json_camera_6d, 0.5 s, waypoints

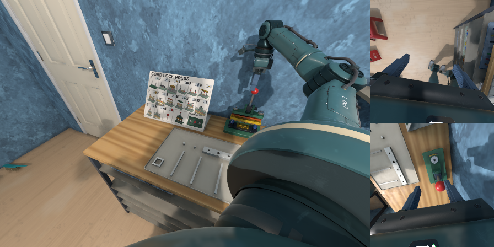R 312 -177 624, 0 79 62, 38 -57 73, 60. L -448 244 143, -14 71 69, 62 -48 62, 110. Base. Head -42 38. Camera 1356, 0 -79 -62
{"right": {"position": [0.312, -0.177, 0.624], "rotation": [-0.925, -0.233, 0.299, 0.379, -0.573, 0.726], "gripper": 0.060}, "left": {"position": [-0.448, 0.244, 0.143], "rotation": [-0.774, -0.512, 0.373, 0.619, -0.484, 0.619], "gripper": 0.110}, "base": [0.000, 0.000, 0.000], "head": [-0.734, 0.666]}

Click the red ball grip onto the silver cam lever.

{"right": {"position": [0.272, -0.103, 0.593], "rotation": [-0.925, -0.234, 0.299, 0.379, -0.572, 0.727], "gripper": 0.080}, "left": {"position": [-0.448, 0.244, 0.143], "rotation": [-0.774, -0.512, 0.373, 0.619, -0.484, 0.618], "gripper": 0.110}, "base": [0.000, 0.000, 0.000], "head": [-0.732, 0.666]}
